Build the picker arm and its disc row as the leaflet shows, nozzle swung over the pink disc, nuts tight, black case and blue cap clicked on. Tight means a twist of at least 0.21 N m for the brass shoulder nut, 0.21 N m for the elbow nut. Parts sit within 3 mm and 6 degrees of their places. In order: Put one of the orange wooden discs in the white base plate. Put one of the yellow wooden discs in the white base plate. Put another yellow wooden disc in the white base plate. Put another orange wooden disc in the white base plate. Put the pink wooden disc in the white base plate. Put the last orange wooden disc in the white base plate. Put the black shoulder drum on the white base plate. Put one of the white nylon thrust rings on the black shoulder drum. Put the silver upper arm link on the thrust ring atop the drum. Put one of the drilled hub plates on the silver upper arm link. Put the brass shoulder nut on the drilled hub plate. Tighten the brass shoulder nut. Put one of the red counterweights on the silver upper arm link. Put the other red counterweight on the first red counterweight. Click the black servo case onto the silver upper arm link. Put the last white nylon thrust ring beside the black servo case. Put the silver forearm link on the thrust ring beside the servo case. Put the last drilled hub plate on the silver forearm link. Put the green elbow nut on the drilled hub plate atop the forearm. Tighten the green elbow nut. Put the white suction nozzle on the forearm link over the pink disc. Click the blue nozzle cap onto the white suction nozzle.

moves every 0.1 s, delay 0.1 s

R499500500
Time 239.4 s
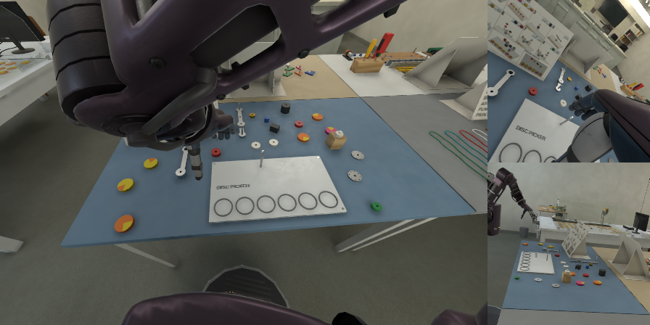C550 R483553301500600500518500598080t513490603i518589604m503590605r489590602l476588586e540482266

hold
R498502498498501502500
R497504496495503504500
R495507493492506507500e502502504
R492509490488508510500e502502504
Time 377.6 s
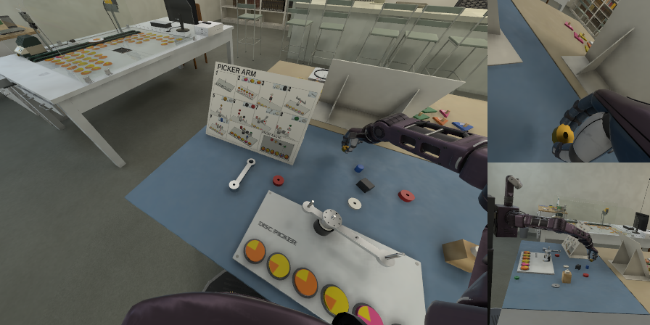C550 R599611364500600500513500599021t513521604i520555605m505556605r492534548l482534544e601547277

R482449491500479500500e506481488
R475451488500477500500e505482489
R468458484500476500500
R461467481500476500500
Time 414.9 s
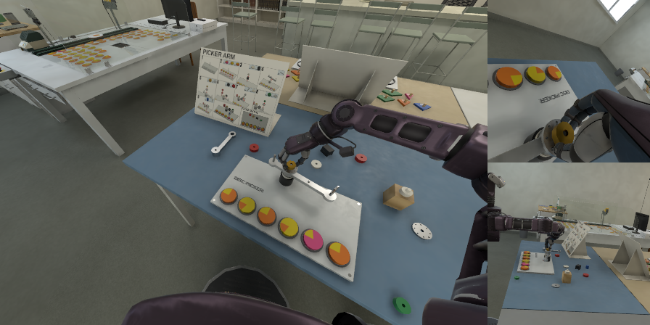C550 R537599332502600500401502515021t511523604i520558605m505557605r492534551l482534545e599542279

R498499499500539501500r500501498l500501498
R498499499500537501500t504516495r500501498e495468496
R498499498500536500500
R498499498500536500500
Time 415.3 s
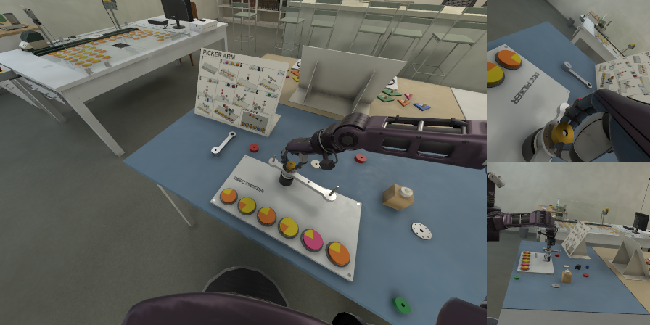C550 R537600332501600499422501563021t511523604i520557605m505556605r492534549l482534543e600532275

R498500499500540500500
R498499499501549500500
R498499500501556499500t505516495m499492497r500501499e480504525
R497499500501559499500e465491533
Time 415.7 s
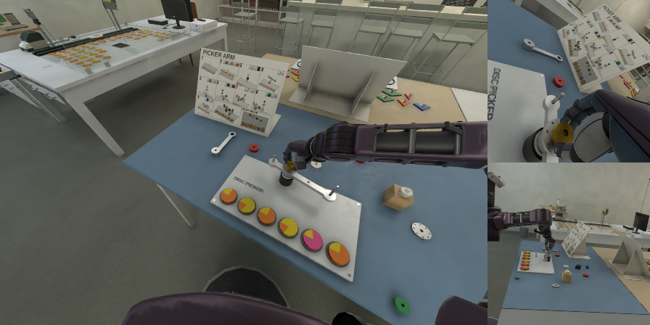C550 R537600331500600499466501594021t511523604i520557605m505556605r492535548l482535543e598531277

R497500500500559499500e449472535
R498500500500559499500e436460532
R498499500500560499500e430458525
R499499500500560498500e428465518
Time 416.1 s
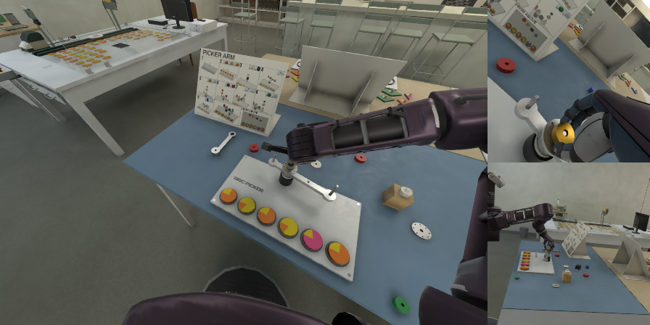C550 R536600331499600499545501589021t512523604i520557605m504555605r492535547l482535543e579522290

R499499501500560498500e434477513
R499499501500560499500t505516495m501494498r500501500e443489510
R499499501500549499500t503509498i499495499m500497499e462498507
R499498501500527500500t500501500i500499500m500499500r500499500
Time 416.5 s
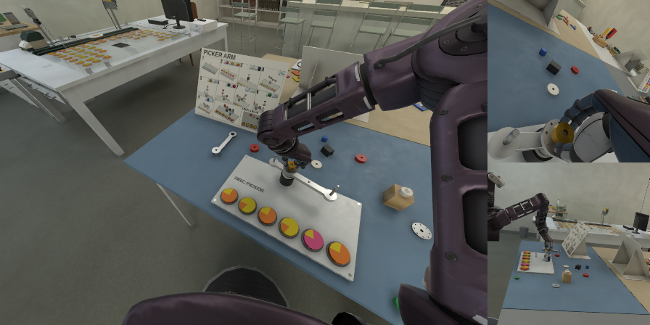C550 R537600331500600500599500516021t512522604i520557605m505555605r492536547l482535543e554512296

R499498501499509500500t500498500i500502500m499502500r500499500
R499499500t501496500i500504500m500504500
R499500500500490500500t502495500i500506500m500506500r500500501l500500501
R499500500500469500500m501506500r500500503l500499503
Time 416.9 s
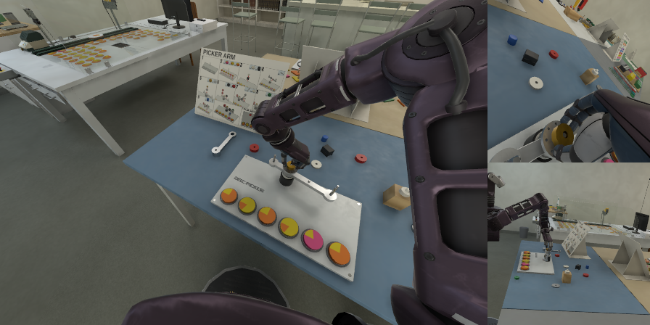C550 R537599331500600500600500492026t511519604i520559605m504558605r492535547l482535543e550513296

R499500499500451500500m501503500r500499503
R499499498500444500500r500499506l500499504e537496489
R499499498500444500500r500499504e548503488
R500500499500444500500r500500504l500500502e558514485
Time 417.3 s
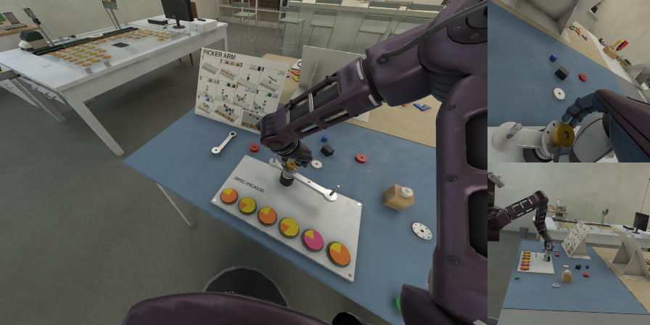C550 R537600331500600500587500549035t512516604i520563605m505563605r492534551l482534546e558510293

R499501499500443500500l501499503e568528480
R498500499500443501500e574541474
R500499500500444501500l500500501e569546469
R501499500501444500500
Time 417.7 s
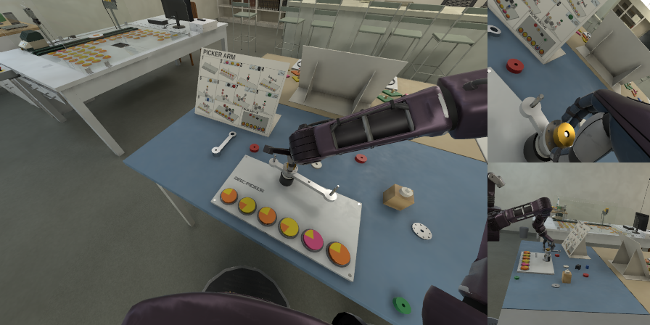C550 R536599331500600499526501597035t512515604i520563605m505563605r492534555l482533550e583519286

R501500500501448500500
R499500500500457500500l500500501
R499500500500466501500
R500500501500469501500e500493496
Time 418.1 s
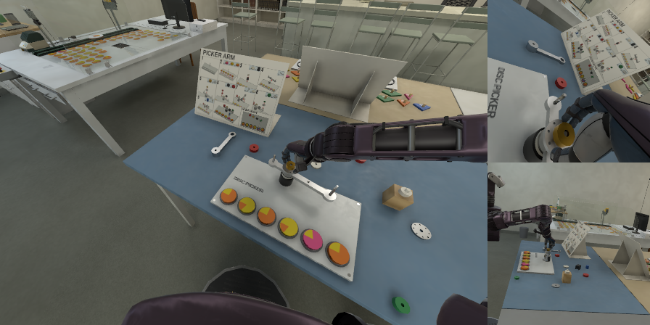C550 R536600331501600499456501590035t512515604i520563605m505563605r492534555l482533550e596526277

R500499501500470501500e505509498
R499499501500470500500e512527498
R499500500500470500500e514540499
R500500500500468500500t500505500i500495500m500495500e509543503
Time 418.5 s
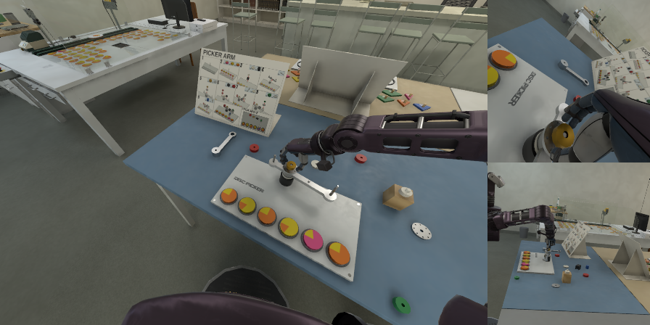C550 R537599331500600499423501564035t512515604i520563605m505563605r492534555l482533550e599529276

R500500499500458500500
R499500499501453500500i500495500m500495500
R497499499501466501500t500504500i500494500m500495500
R498499499500485501500t500504500m500501500
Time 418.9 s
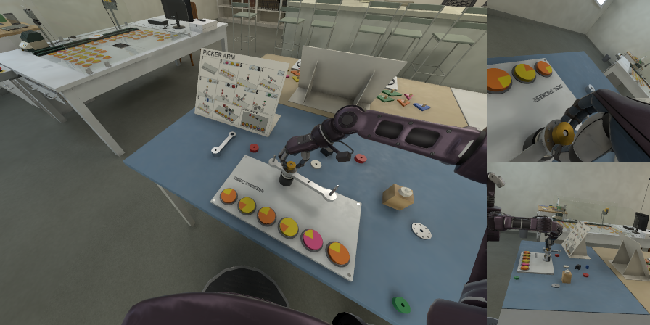C550 R537599331500600500401501514026t512520604i520559605m505558605r492534555l482533550e599543279

R499499499t500502500i499498500m500499500
Rt501509497i499496498m500496498r500500499l501500498
Rt501515495i499493497m500492497r500500497
R499500499500512499500t501516495i499492497
